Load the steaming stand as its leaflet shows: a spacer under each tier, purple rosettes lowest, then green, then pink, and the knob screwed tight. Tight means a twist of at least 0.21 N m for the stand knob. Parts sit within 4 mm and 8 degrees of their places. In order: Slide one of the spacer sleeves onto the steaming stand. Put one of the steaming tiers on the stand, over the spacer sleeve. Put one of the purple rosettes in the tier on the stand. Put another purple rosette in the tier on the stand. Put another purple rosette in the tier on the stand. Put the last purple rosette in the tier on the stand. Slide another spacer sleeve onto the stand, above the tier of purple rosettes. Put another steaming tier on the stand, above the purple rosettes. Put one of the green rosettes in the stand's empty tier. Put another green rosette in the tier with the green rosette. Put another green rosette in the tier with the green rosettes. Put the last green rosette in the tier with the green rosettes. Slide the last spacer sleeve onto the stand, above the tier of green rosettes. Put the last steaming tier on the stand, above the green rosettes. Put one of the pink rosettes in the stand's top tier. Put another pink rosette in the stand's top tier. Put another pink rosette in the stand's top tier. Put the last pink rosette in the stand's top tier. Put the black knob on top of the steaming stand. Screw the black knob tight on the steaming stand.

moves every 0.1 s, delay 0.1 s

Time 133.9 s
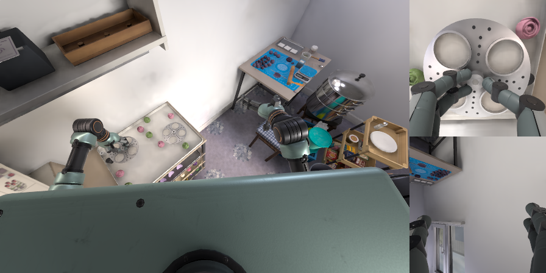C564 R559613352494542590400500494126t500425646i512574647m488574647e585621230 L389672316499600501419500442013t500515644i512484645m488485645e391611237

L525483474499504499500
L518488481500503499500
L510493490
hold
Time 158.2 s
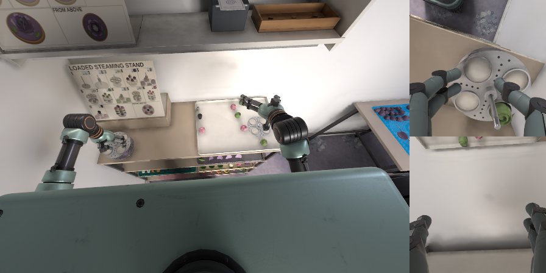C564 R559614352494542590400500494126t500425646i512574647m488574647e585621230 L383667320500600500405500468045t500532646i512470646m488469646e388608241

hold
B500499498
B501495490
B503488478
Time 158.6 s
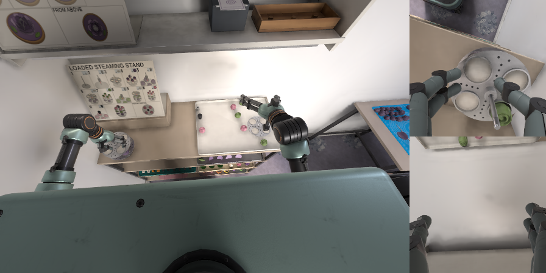C564 R559613352494542590400500494126t500425646i512574647m488574647e586621230 L383667320500600500405500468045t500532646i512470646m488469646e388608242

L502499500 B505481466
B507475455
B507471446
B508465436
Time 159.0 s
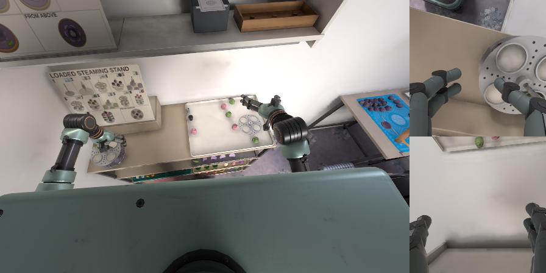C564 R560614353494542590400500494126t500425646i512574647m488574647e588621229 L384667320500600500405500468045t500532646i512470646m488469646e391608244

B509461428
B509458423
B509456419
B509454416
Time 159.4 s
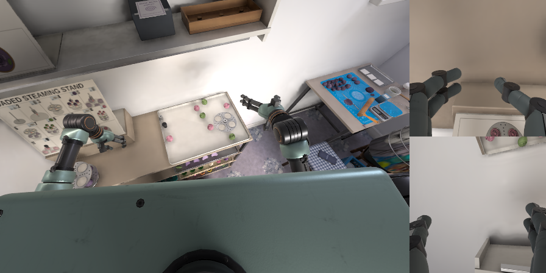C564 R560613352494542590400500494126t500425646i512574647m488574647e589621228 L383668320500600500405500468045t500532646i512470646m488469646e391608245

B510456418
B509457419
B509458422
B509459425
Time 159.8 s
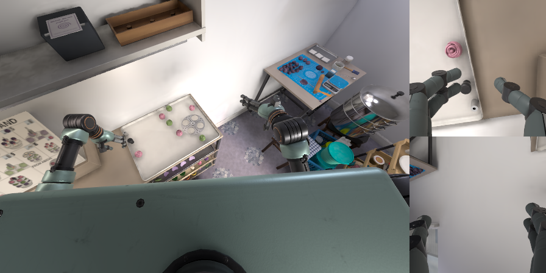C564 R559614352494542590400500494126t500425646i512574647m488574647e584621229 L383667320500600500405500468045t500532646i512470646m488469646e387608240

B508464434
B507468440
B506473450
B506479459
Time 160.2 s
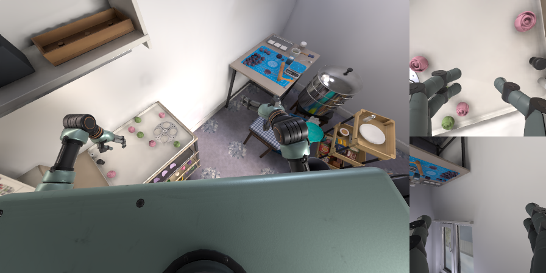C564 R559614352494542590400500494126t500425646i512574647m488574647e585621228 L383667320499600500405499468045t500532646i512470646m488469646e388608242

B504485471
B502491483
hold
hold
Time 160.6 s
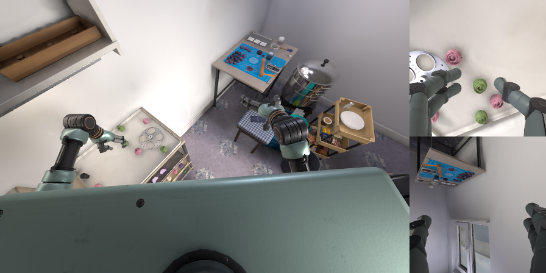C564 R559614352494542590400500494126t500425646i512574647m488574647e584621230 L383667320499600500405499468045t500532646i512470646m488469646e387608240

hold
hold
hold
hold
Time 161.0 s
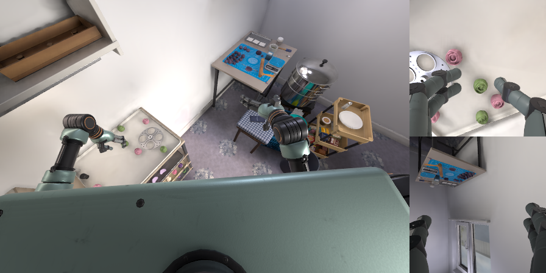C564 R559613352494542590400500494126t500425646i512574647m488574647e585621230 L383667320500600500405500468045t500532646i512470646m488469646e388608241

hold
hold
hold
L496507506t500503500i500497500m500497500
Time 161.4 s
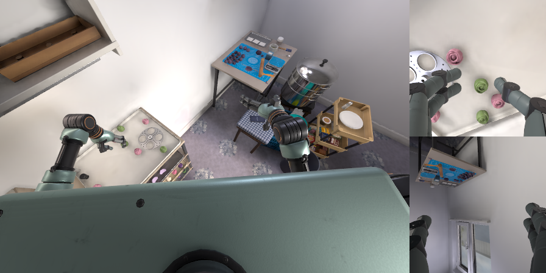C564 R559614352494542590400500494126t500425646i512574647m488574647e585621230 L383667320500600500405500468045t500532646i512470646m488469646e387608241

L492516514500499500500t500506500i500493500m500494500
L488525523
L486529527500499500500t500504500
L485532528
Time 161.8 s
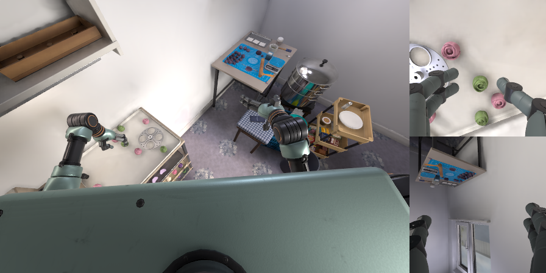C564 R559614353494542590400500494126t500425646i512574647m488574647e585621230 L379675327500600500406500467055t500537645i512464646m488464646e394612252

L486533525501499501500
L490531516501499501500
L495529507
L499523501
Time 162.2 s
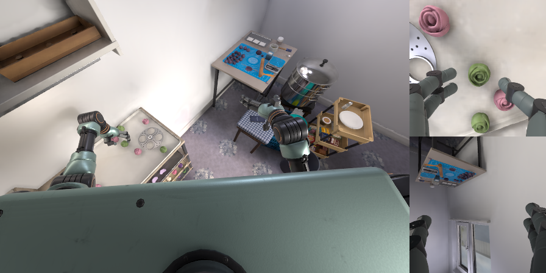C564 R559614352494542590400500494126t500425646i512574647m488574647e585621230 L374689336501600500406501466057t500538645i512463646m488464646e400612264

L500517499
L500510499
L500503499
hold
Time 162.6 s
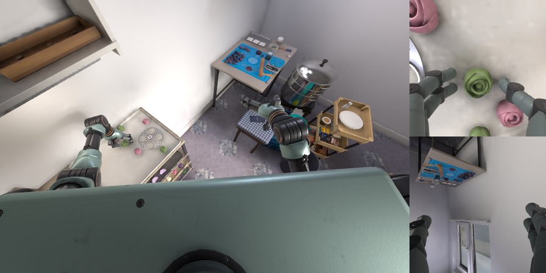C564 R559614352494542590400500494126t500425646i512574647m488574647e585621230 L374695336500600500406500466057t500538645i512463646m488464646e402612266

hold
Lt500496500i500504500m500504500
Lt500488500i500512500m500512500
Lt500488500m500512500
Lt500489500i500511500m500511500
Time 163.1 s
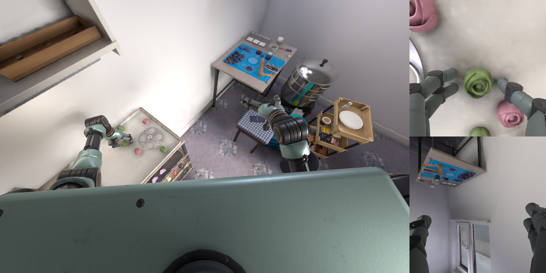C564 R559614352494542590400500494126t500425646i512574647m488574647e585621230 L374695336500600500406500466044t500531646i512469646m488470647e402612266

Lt500496499i500503500m500503500
Lt500493498i500504499m500505499
Lt500489496i500506498m500508497
Lt500490497
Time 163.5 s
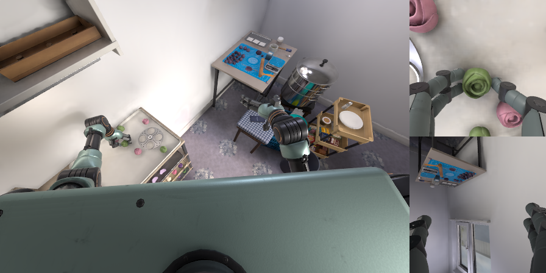C564 R559614352494542590400500494126t500425646i512574647m488574647e585621230 L374695336500600500406500466034t500526645i512475646m488474647e402612266

L501497499t500489497i500508498m500510497
L501488499
L501477499
L502466497
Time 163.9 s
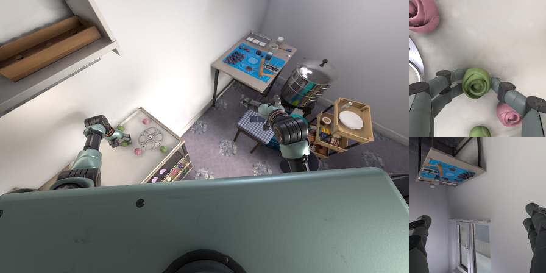C564 R559614352494542590400500494126t500425646i512574647m488574647e585621230 L374692336500600500406500466033t500525645i512475646m488475646e401612264

L505461493
L508456489500501500500
L511456485500502500500
L510463486
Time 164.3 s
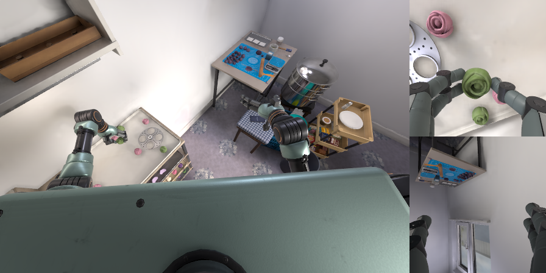C564 R559614352494542590400500494126t500425646i512574647m488574647e585621230 L377676334499600501406500466033t500525645i512475646m488475646e395611255

L508473489499502499500
L505486494
hold
L500499500500500500500
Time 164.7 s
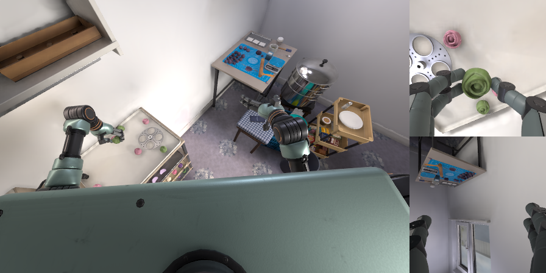C564 R559614352494542590400500494126t500425646i512574647m488574647e585621230 L379667330500600500405500468033t500525645i512475646m488475646e392610252

L500499500
hold
hold
B499501503
B497504510
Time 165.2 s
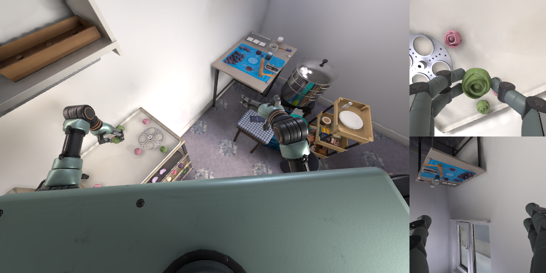C564 R559614352494542590400500494126t500425646i512574647m488574647e585621230 L379667330500600500405500468033t500525645i512475646m488475646e391610251

B494508522
B491512534
B487516545
B484520555
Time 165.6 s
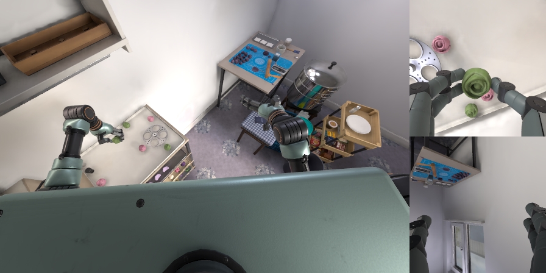C564 R559614352494542590400500494126t500425646i512574647m488574647e583621230 L379667330500600500405500468033t500525645i512475646m488475646e389610248

B481523564
B478525572
B476527577
B476528581
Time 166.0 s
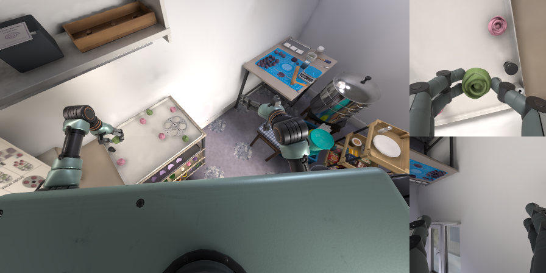C564 R559614352494542590400500494126t500425646i512574647m488574647e583621230 L379667330500600500405500468033t500525645i512475646m488475646e389610246

B476528583
B475529585
B475528582
B477527577
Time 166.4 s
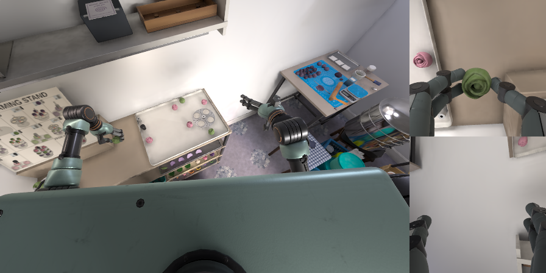C564 R559614352494542590400500494126t500425646i512574647m488574647e583621231 L379667330500600500405500468033t500525645i512475646m488475646e390610247

B478525574
B481523566
B483520558
B486517547
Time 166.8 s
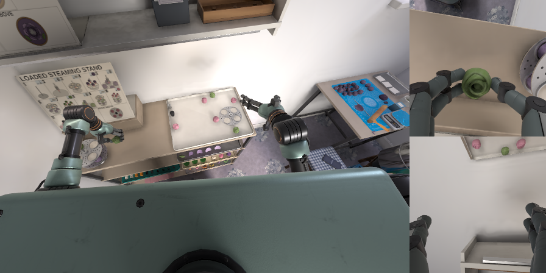C564 R560613352495542590400500494126t500425646i512574647m488574647e585621231 L379667330500600500405500468033t500525645i512475646m488475646e391610249

B489513538
B493509525
B497505514
hold
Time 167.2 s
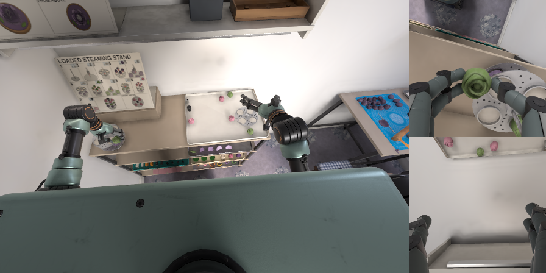C564 R560613353495542590400500494126t500425646i512574647m488574647e586621231 L380667331500600500405500468033t500525645i512475646m488475646e392610252

hold
hold
hold
hold
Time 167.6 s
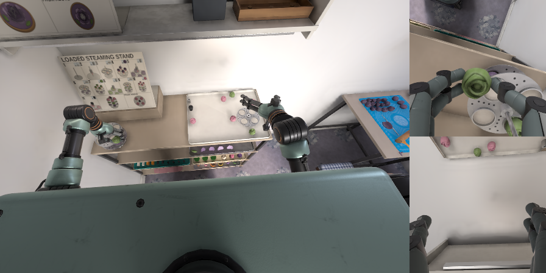C564 R559614352494542590400500494126t500425646i512574647m488574647e584621230 L379667330500600500405500468033t500525645i512475646m488475646e391610251

hold
hold
hold
hold
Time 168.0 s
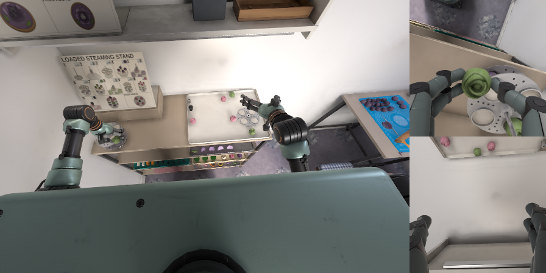C564 R559613352494542590400500494126t500425646i512574647m488574647e585621230 L379667330500600500405500468033t500525645i512475646m488475646e392610252

hold
L494493502
L485487506500499500500
L476482511
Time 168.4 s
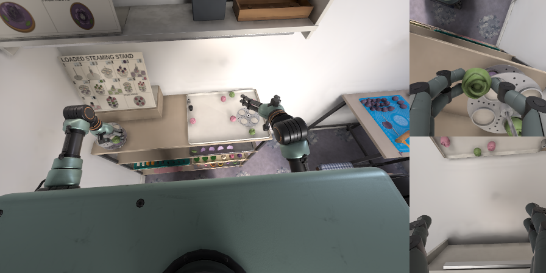C564 R559614352494542590400500494126t500425646i512574647m488574647e585621230 L378667330500600500405500468033t500525645i512475646m488475646e391609252

L472484514500499500500
L479499510
L490517504
L498525500
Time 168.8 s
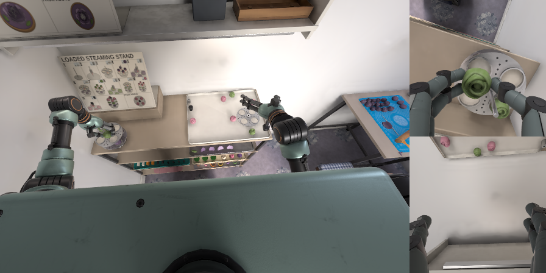C564 R559614352494542590400500494126t500425646i512574647m488574647e585621230 L369662336500600500406500467033t500525645i512475646m488475646e389605259

L500522499
L501516499
L501511499
hold
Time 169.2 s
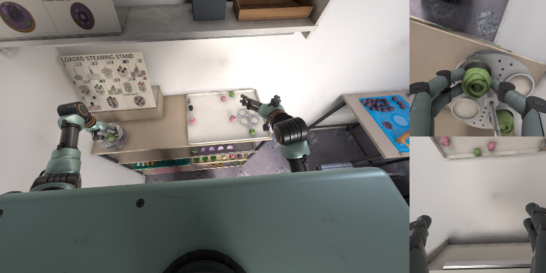C564 R559614352494542590400500494126t500425646i512574647m488574647e585621230 L368672336500600500406500467033t500525645i512475646m488475646e392607261

L501501499
hold
hold
Lt500493498i500506498m500507498
Lt500498500i500502500m500502500
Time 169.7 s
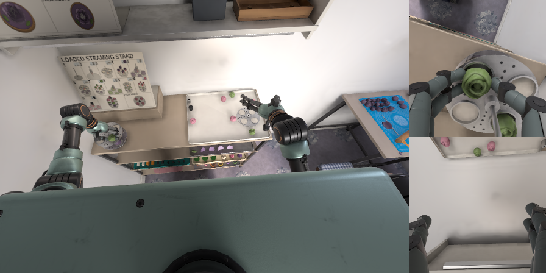C564 R559614352494542590400500494126t500425646i512574647m488574647e585621230 L368673336500600500406500467033t500525645i512475646m488475646e392607261

Lt500501500i500499500m500499500
Lt500502500i500498500m500498500
Lt500503500i500496500m500497500
Lt500503500i500496500m500496500
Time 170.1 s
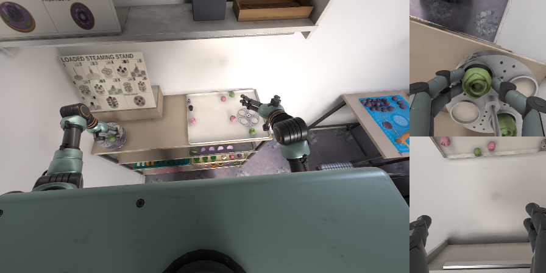C564 R559614352494542590400500494126t500425646i512574647m488574647e585621230 L368673336500600500406500467036t500527645i512474646m488473646e392607260

Lt500503500m500497500
Lt500503500i500498500
Li500498500m500499500
Lm500499500
L500497499
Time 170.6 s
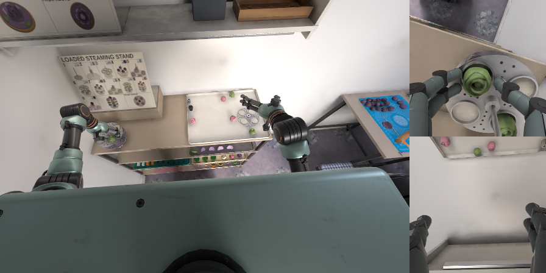C564 R559614352494542590400500494126t500425646i512574647m488574647e585621230 L368673336500600500406500467044t500531645i512470646m488470646e392607261

L500488499
L501477499
L505468500
L511467502501500500500
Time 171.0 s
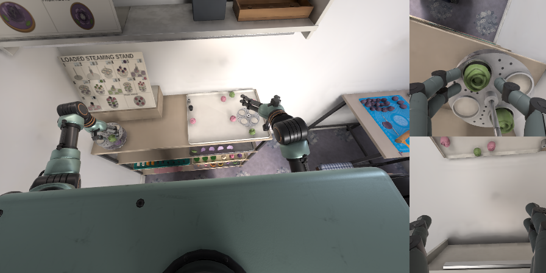C564 R559614352494542590400500494126t500425646i512574647m488574647e585621230 L368667336500600500406500467045t500532645i512469646m488469646e390606259

L524480508
L537496513502500501500
L547509517503500501500
L548517517
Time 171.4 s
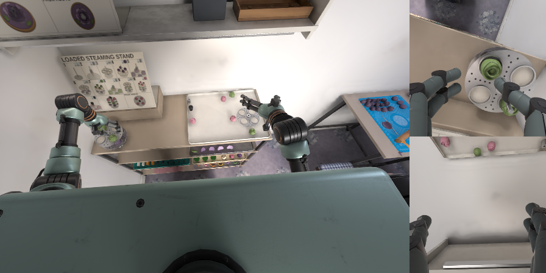C564 R559613352494542590400500494126t500425646i512574647m488574647e585621230 L379661340499600502406500467045t500532645i512469646m488469646e397610261

L548520517502501501500
L547521516503501501500
L547521516
L544519515503500501500
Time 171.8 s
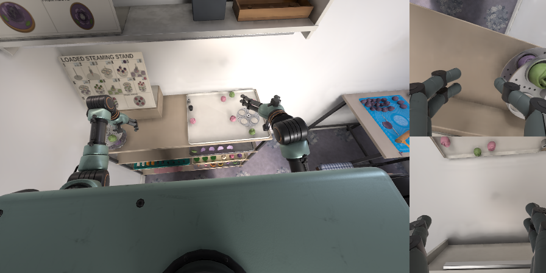C564 R559614352494542590400500494126t500425646i512574647m488574647e585621230 L398670347498600505405500468045t500532645i512469646m488469646e413617266

L537515513
L526511509
L513506504501500500500
hold
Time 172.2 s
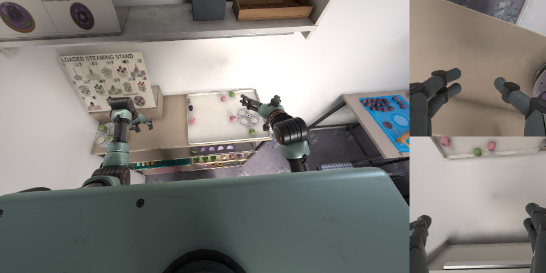C564 R559614352494542590400500494126t500425646i512574647m488574647e584621230 L412676352497600507405500468045t500532645i512469646m488469646e423619269

L500499498
hold
L500499499
B500497494
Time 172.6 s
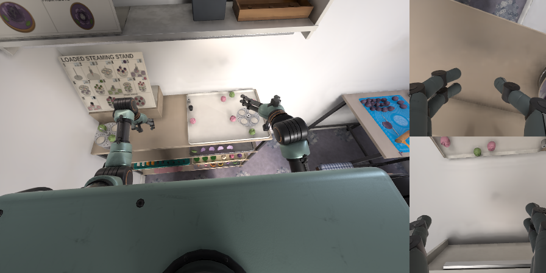C564 R559614352494542590400500494126t500425646i512574647m488574647e585621230 L413676352497600508405500468045t500532645i512469646m488469646e423619268

B499491484
B499485471
B498479460
B497473448
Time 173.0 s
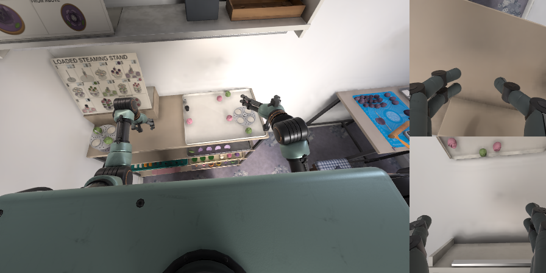C564 R560613352495542590400500494126t500425646i512574647m488574647e588621228 L413677352498600508405500468045t500532645i512469646m488469646e427619270

B496468439
B495464431
B494461425
B494459420
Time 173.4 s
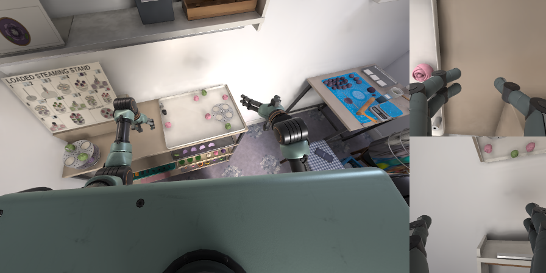C564 R559614352494542590400500494126t500425646i512574647m488574647e585621229 L413677352497600508405500468045t500532645i512469646m488469646e423619268

B494459419
B494458418
B494458420
B494459422
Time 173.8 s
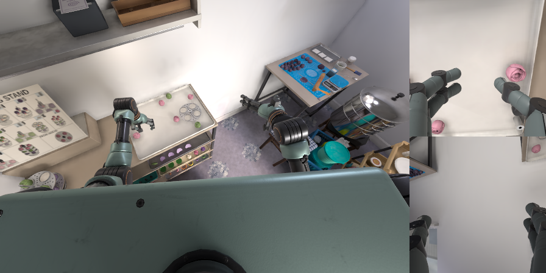C564 R559614352494542590400500494126t500425646i512574647m488574647e587621227 L412676352497600508405500468045t500532645i512469646m488469646e427619270

B494463428
B495467435
B496471443
B498476454
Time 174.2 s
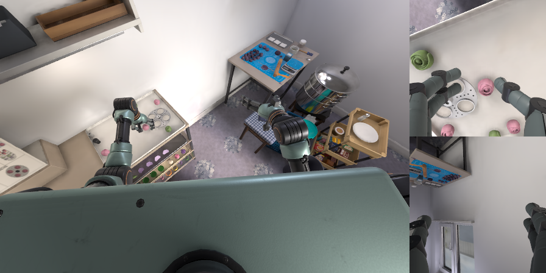C564 R559614352494542590400500494126t500425646i512574647m488574647e586621228 L412676352497600508405500468045t500532645i512469646m488469646e424619269

B498482465
B499488475
B499495488
hold
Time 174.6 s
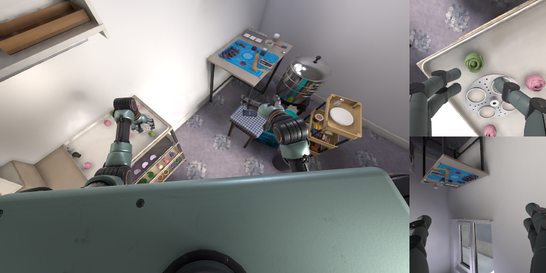C564 R559614352494542590400500494126t500425646i512574647m488574647e584621230 L412676352497600508405500468045t500532645i512469646m488469646e422619268

hold
hold
hold
hold
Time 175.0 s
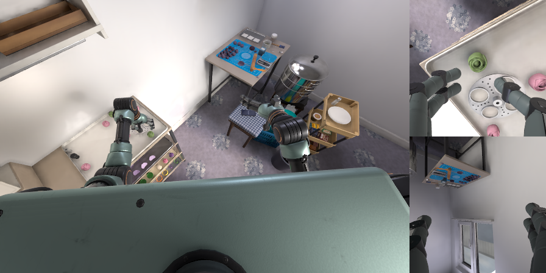C564 R559613352494542590400500494126t500425646i512574647m488574647e585621230 L413677352497600508405500468045t500532645i512469646m488469646e424619268

L502507499t500503500i500497500m500497500
L502517499t500506500i500494500m500494500
L501525499t500506500
L500528499
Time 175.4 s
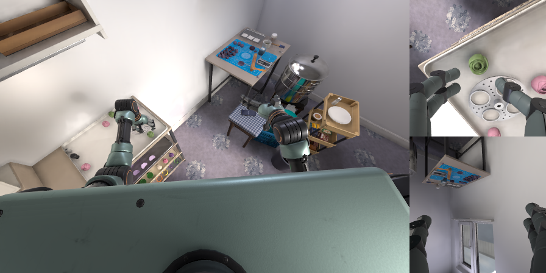C564 R559614352494542590400500494126t500425646i512574647m488574647e584621230 L413681352497600508405500468052t500535645i512466646m488466646e424619269

L500527499
L501524499
L501518499
L501514499
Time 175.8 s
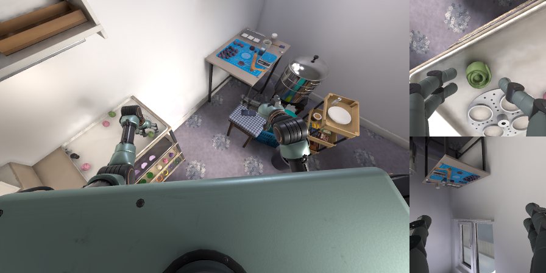C564 R559614352494542590400500494126t500425646i512574647m488574647e585621230 L413692352497600508405500468057t500538645i512464646m488464646e425618270

L500507499
hold
hold
hold
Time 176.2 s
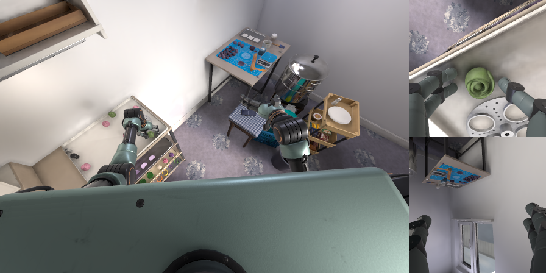C564 R559614352494542590400500494126t500425646i512574647m488574647e585621230 L413695352497600508405500468057t500538645i512464646m488464646e425618271

hold
Lt500496500i500504500m500504500
Lt500488500i500512500m500512500
Lt500488500
Lt500492500i500507500m500507500
Lt500496499
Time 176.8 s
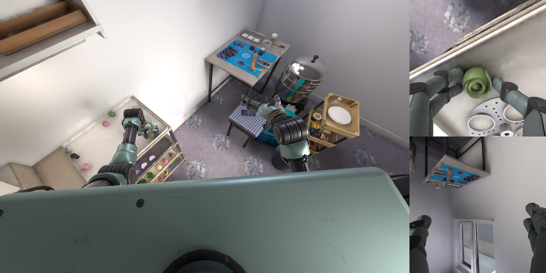C564 R559614352494542590400500494126t500425646i512574647m488574647e585621230 L413695352497600508405500468036t500527646i512474646m488474647e425618271

Lt500493498i500505499m500505499
Lt500489497i500508498m500509498
Lt500490497
L500497499t500490497i500509498m500509498
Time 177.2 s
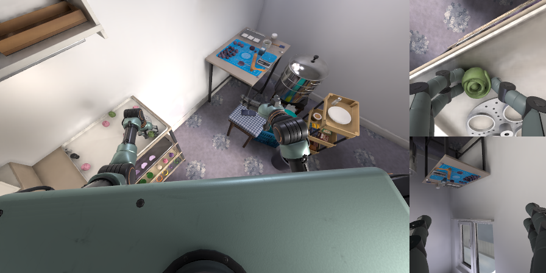C564 R559614352494542590400500494126t500425646i512574647m488574647e585621230 L413695352497600508405500468034t500525645i512475646m488474647e425618271

L500488499m500509498
L498478499
L492469499
L484464498
